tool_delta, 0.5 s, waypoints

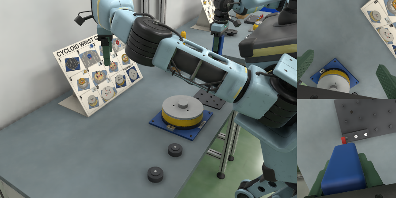R 334 493 1227, 1 100 0, -54 0 -84, 42. L -146 387 890, 0 100 0, -7 0 100, 110. Base. Camera 688, 0 54 84, 100 0 0

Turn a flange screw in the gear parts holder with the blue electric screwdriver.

R503500499499499500490 L500500500 B500500500
